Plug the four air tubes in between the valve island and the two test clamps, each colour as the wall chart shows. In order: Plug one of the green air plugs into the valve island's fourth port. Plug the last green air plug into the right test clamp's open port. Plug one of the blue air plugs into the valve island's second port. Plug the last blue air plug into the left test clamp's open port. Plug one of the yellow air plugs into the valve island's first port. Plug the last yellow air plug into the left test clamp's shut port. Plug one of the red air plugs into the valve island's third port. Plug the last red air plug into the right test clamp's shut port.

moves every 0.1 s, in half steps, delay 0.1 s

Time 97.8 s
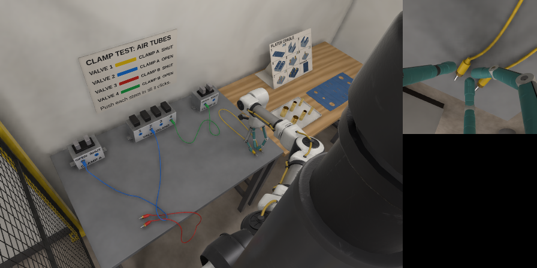C551 R591768446517595475582500557017t500471699i507505700m493504699e604678375

R499514497
hold
Ri503500501
Ri505500502
Ri506500502
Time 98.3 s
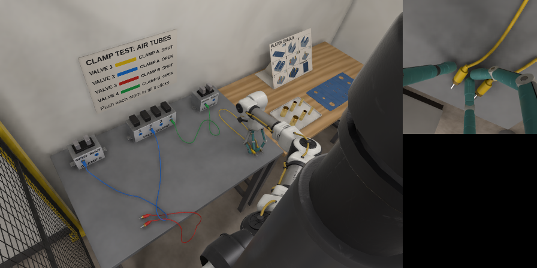C551 R591771446517595475582500558016t500471699i505504699m493504699e603680376

Rt500503500i500499501m502499500
Rt500505500i498498501m504498500
Rt500505500
Rt500505500i498498501m504498500
R500496496t500505500
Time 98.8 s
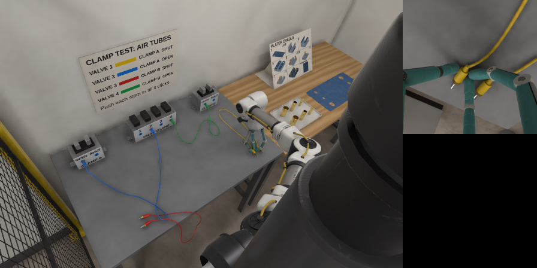C551 R591771446517595476582500558010t500477699i504503699m494503700e603679376

Rt500501500
R500496496t500505498i493496497m510496496
Rt500512496i485492493m517491492
R499494494t500516494i479488489m523488488
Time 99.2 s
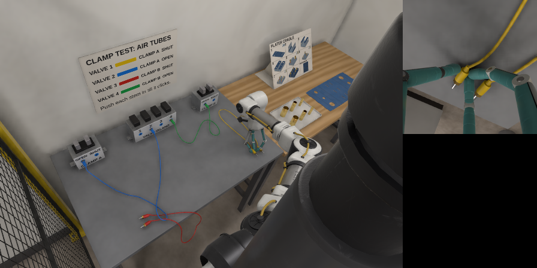C551 R591771446517595475582500558008t500479699i504502700m495502700e603679376

R499490494t500510497i486492493m516492492
R500484496
R499472497
R499460497
